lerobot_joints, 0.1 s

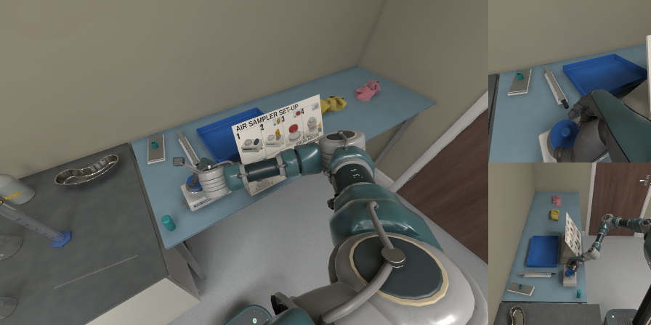R joints 59 49 -89 111 11 -68 138, 572 -120 959, 40 42 -82, 72 -69 0, 35, tips 15 11 124, 15 80 126, 7 43 73, -10 40 63, -21 39 58. Torso joints 817. Base. Camera 120 -46 1534, 55 -35 -76, -53 -85 0
{"j1.pos": 58.6, "j2.pos": 49.0, "j3.pos": -88.8, "j4.pos": 111.3, "j5.pos": 11.2, "j6.pos": -67.8, "j7.pos": 137.6, "grip.pos": 37, "thumb_x.pos": 14.8, "thumb_y.pos": 11.3, "thumb_z.pos": 124.4, "index_x.pos": 15.1, "index_y.pos": 80.3, "index_z.pos": 125.7, "middle_x.pos": 6.6, "middle_y.pos": 43.2, "middle_z.pos": 73.5, "ring_x.pos": -9.6, "ring_y.pos": 40.1, "ring_z.pos": 63.4, "little_x.pos": -21.2, "little_y.pos": 38.7, "little_z.pos": 57.9, "t1.pos": 816.8, "forward.pos": 0.0, "left.pos": 0.0, "turn_left.pos": 0.0}

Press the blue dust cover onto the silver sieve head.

{"j1.pos": 60.5, "j2.pos": 51.7, "j3.pos": -88.5, "j4.pos": 117.2, "j5.pos": 13.3, "j6.pos": -71.4, "j7.pos": 137.1, "grip.pos": 59, "thumb_x.pos": 14.8, "thumb_y.pos": -4.7, "thumb_z.pos": 124.4, "index_x.pos": 15.1, "index_y.pos": 97.3, "index_z.pos": 125.7, "middle_x.pos": 6.6, "middle_y.pos": 43.2, "middle_z.pos": 73.7, "ring_x.pos": -9.6, "ring_y.pos": 40.1, "ring_z.pos": 65.4, "little_x.pos": -20.8, "little_y.pos": 38.6, "little_z.pos": 59.1, "t1.pos": 817.0, "forward.pos": 0.0, "left.pos": -0.1, "turn_left.pos": 0.0}
